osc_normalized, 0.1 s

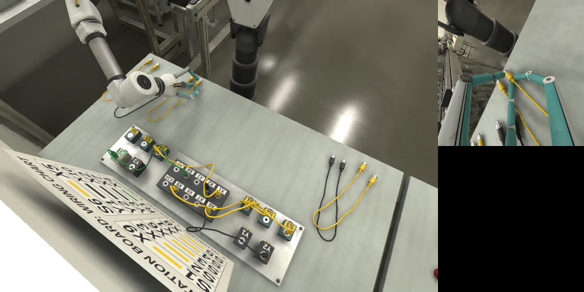R 254 -125 15, -77 17 -61, 60 -13 -79, 20, tips 0 -22 199, 13 7 199, -10 6 200. Base. Camera 772 260 688, -40 -22 -89, -45 89 -2

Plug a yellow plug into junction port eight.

[0.000, 0.000, 0.000, 0.000, 0.000, 0.000, 0.70, 0.000, 0.000, 0.000, 0.000, 0.000, 0.000, 0.000, 0.000, 0.000, 0.000, 0.000, 0.000]
